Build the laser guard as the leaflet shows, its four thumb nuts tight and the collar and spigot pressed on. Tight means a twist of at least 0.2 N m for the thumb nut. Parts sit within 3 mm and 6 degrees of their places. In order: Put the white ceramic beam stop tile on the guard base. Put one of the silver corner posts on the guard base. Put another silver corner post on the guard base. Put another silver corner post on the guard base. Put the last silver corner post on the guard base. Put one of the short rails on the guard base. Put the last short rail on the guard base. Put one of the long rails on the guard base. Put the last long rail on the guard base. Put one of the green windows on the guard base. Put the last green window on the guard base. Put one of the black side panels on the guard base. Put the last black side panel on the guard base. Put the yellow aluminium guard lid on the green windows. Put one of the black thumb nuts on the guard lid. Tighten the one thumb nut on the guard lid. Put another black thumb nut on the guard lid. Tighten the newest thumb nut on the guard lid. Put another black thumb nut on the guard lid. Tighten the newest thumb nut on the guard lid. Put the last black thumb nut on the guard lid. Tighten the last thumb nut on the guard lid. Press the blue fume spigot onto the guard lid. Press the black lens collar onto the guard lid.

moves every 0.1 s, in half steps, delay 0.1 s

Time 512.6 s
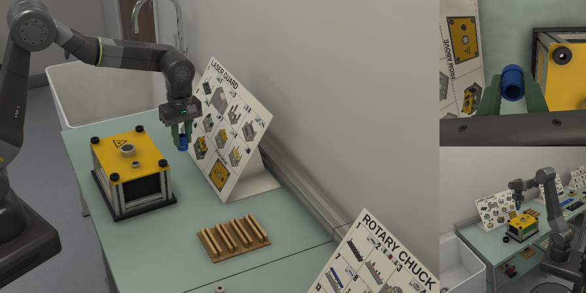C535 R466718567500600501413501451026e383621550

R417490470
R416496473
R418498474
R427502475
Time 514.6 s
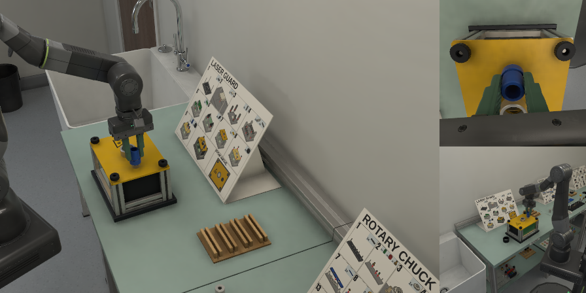C535 R435721555500600500413500451026e359612540

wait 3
R499500503
hold
R499500503
hold
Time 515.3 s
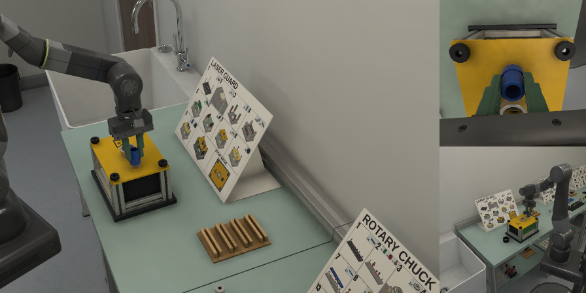C535 R435721555500600500413500451026e359612540

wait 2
R498500501
R499502503
R498504501
R499506498
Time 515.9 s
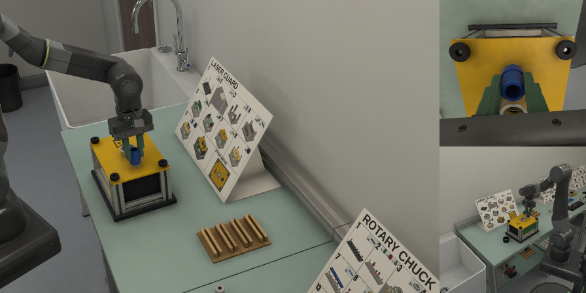C535 R435722555500600500413500451026e360612540

R499508498
R498508501
R496506501
R498506501
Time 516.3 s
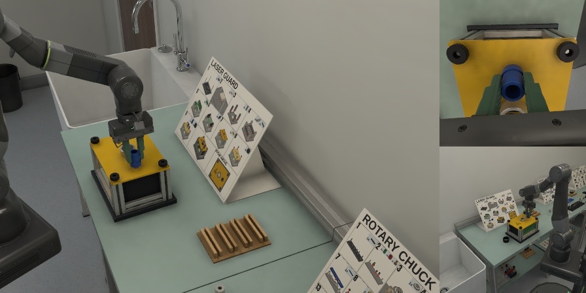C535 R435724555500600500413500451026e361612540

R498506501
R499506498
R499504498
hold
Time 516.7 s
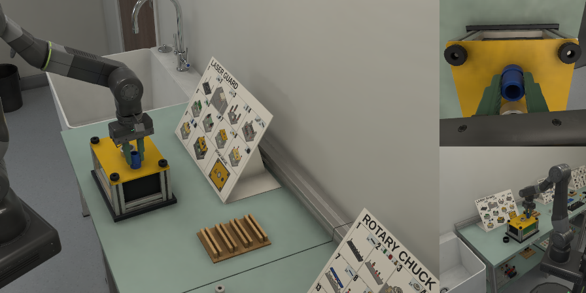C535 R435725555500600500413500451026e361613541

R497500499500500500500
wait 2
R498504501
R498508501
R498512501
R498518501
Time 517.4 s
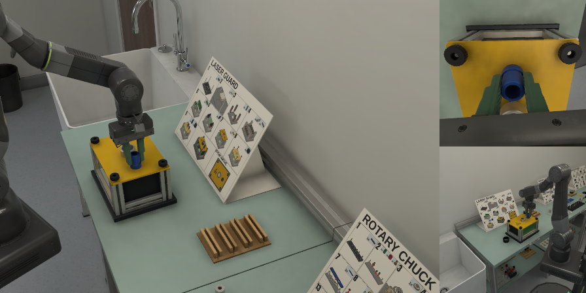C535 R435725555500600500413500451026e362613541

R498522501
R498528501
R498530501
hold
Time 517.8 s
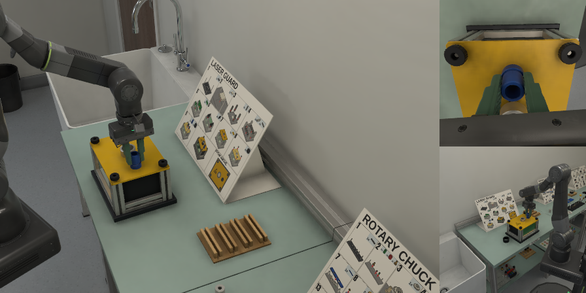C535 R435725555500600500413501451026e362613541

R498530501
hold
hold
R498516501
R497510499
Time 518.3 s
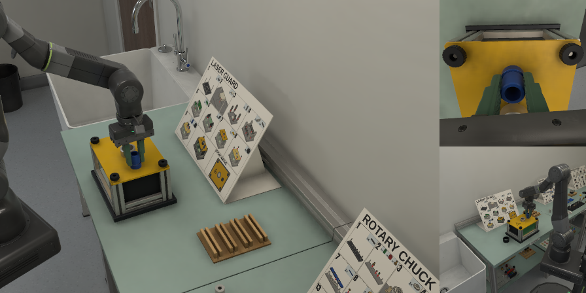C535 R435726555500600500413500451027e363613541

R497506499
R497500499
R497496499
R497494499
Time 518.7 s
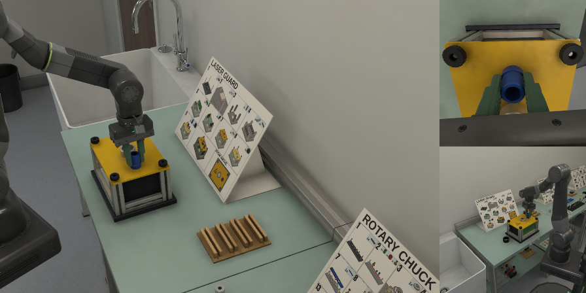C535 R435726555500600500413500451027e362613541

hold
R497492499
hold
hold
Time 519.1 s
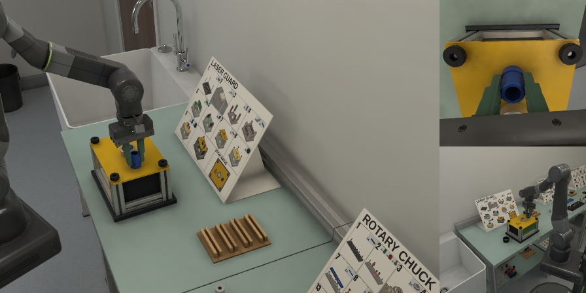C535 R435725555500600500413500451026e362613541

hold
R498504501
R498508501
R498512501
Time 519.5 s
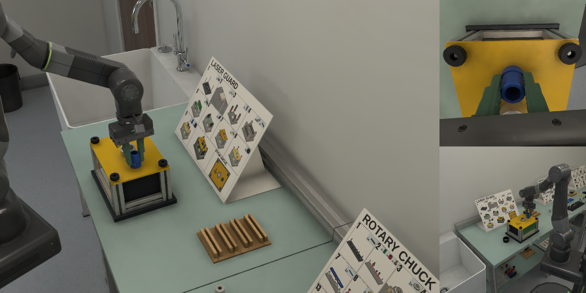C535 R435726555500600500413500451026e362613541

R498514501
R498518501
R498524501
R498530501
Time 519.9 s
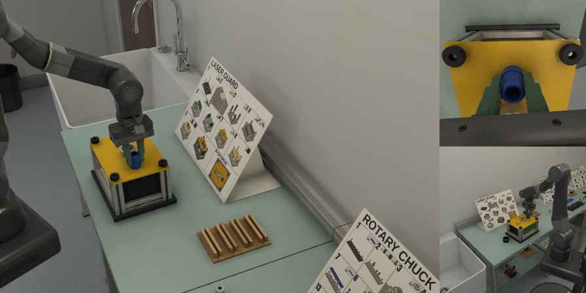C535 R435726555500600500413500451026e362613541

R497534499
R497536499
hold
R496536499
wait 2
R496528499
R496520499
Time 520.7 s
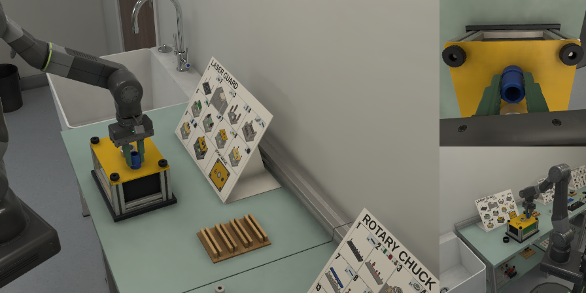C535 R435726555501600501413501451026e362613541

R496512501
R496502501
R496498501
R498494501
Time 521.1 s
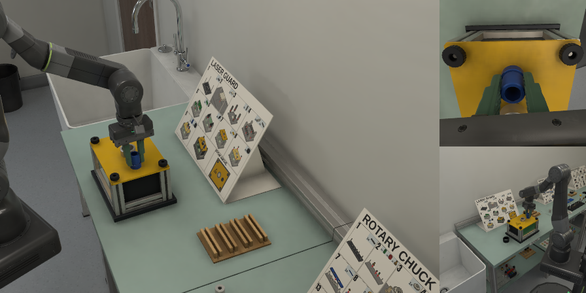C535 R435726555500600500413500451026e362613541

hold
R497494499
hold
hold
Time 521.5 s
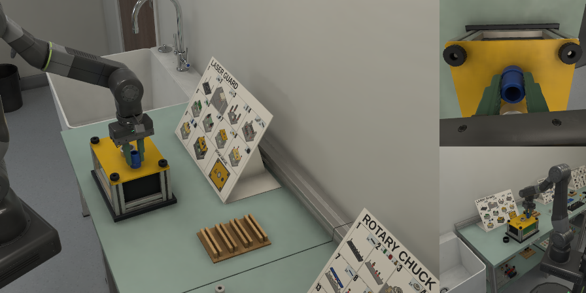C535 R435725555500600500413500451026e362613541

hold
R498502501
R498504501
hold
hold
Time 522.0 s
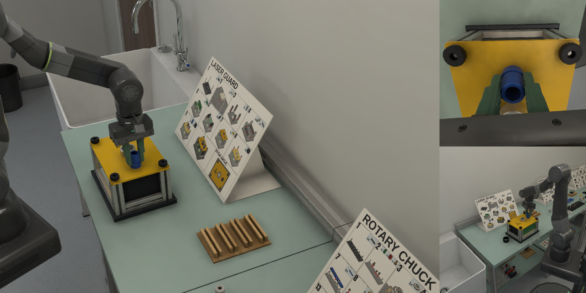C535 R435726555500600500413500451026e362613541

hold
R498502501
R498504501
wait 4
R499498498
hold
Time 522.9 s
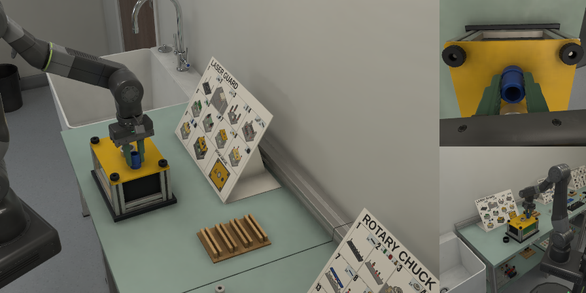C535 R435726555500600500413500451026e362613541

hold
hold
hold
R497498499
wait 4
R498500501
R498502501
R498506501
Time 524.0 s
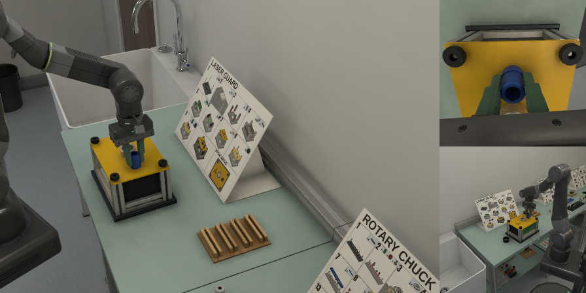C535 R435726555500600500413500451026e362613541

R498508501
R498510501
R498514501
hold
hold
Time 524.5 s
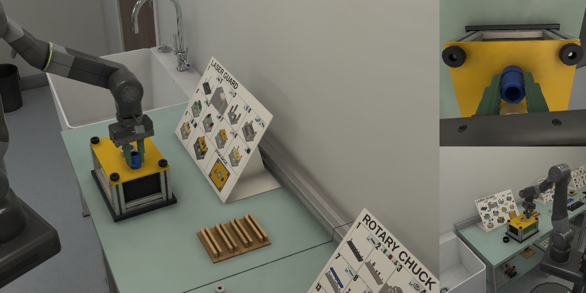C535 R435726555500600500413500451026e362613541

hold
R496512499
R496508499
R496506501
R496502501
R496500501
hold
R498498501
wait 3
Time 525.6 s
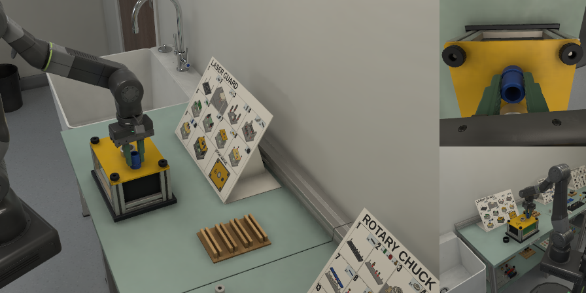C535 R435726555500600500413500451026e362613541

hold
R497496499
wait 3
R498492501
R498488501
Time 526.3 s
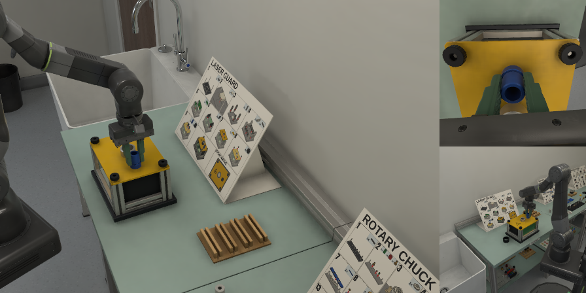C535 R435726555500600500413500451026e362613541

R497486499
R497488499
R498490501
R500492500
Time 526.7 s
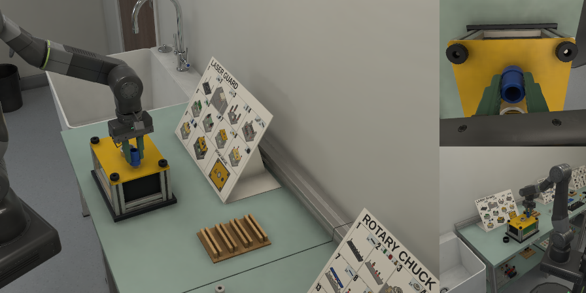C535 R435723555500600500413500451026e360612540

R500496500
hold
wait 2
R498502501
R498506501
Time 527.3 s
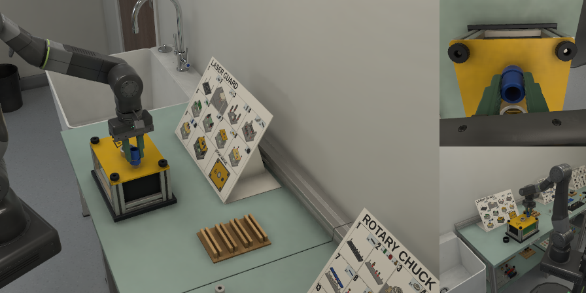C535 R435722555500600500413500451026e360612540

R498508501
R500508500
R498510501
R497510499
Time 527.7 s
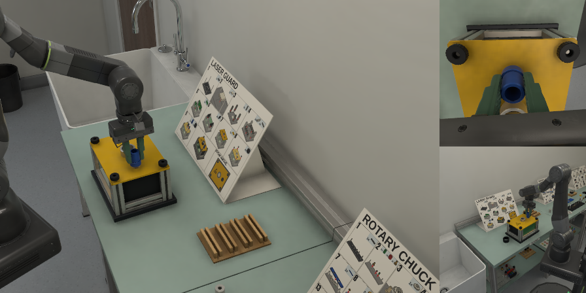C535 R435724555500600500413500451026e361612540

R498508501
R498508501
R500510500
R500512500
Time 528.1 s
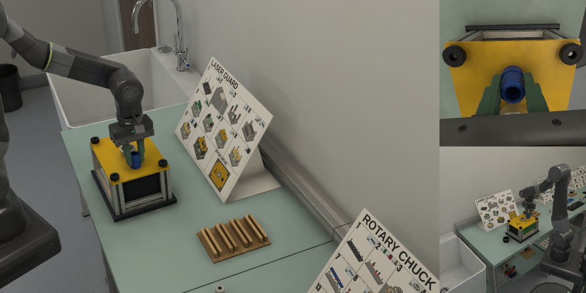C535 R435726555500600500413500451026e362613541

R500518500
R500522500
R500524500
hold
hold
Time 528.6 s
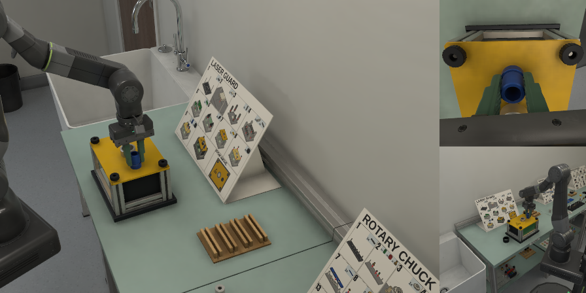C535 R435726555500600500413500451026e363613541

R498520501
R498516501
R498510501
R498506501
R498504501
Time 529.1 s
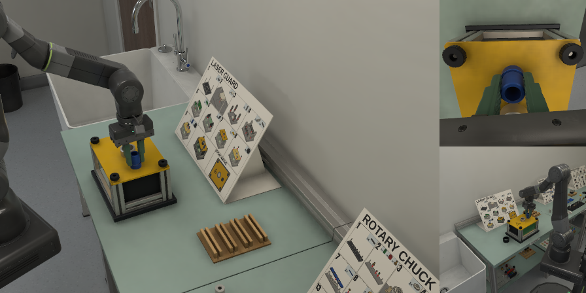C535 R435726555500600500413500451026e362613541

R498502501
hold
R498500501
hold
R500498500
R500496500
R500494500
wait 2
R500498500
R498500501500500500520
hold
R497502499
hold
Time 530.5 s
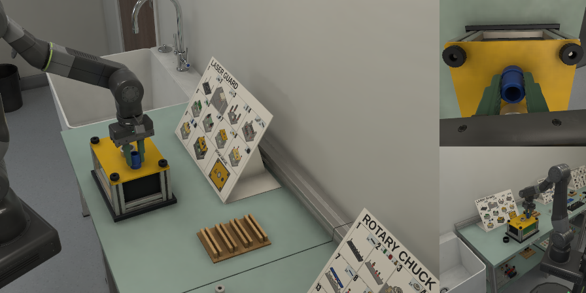C535 R435726555500600500413500451026e362613541

hold
R498500501
hold
R498498501
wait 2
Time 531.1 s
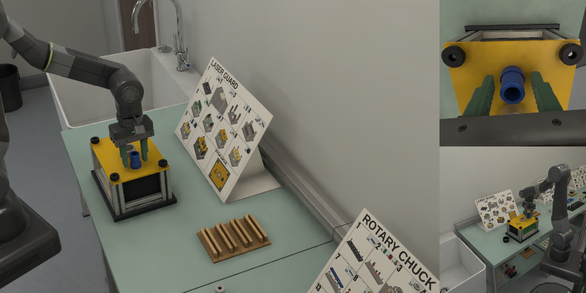C535 R435726555500600500413500451046e362613541

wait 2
R497478499
R496456501
R489446518
R483452539500500500514
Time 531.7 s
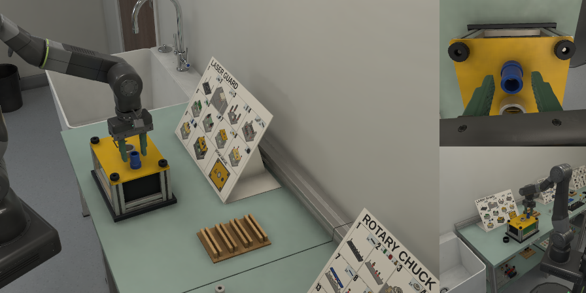C535 R435720556500600500413500451046e359612540

R475472560
R469492573500500500528
R464502577
R464502577
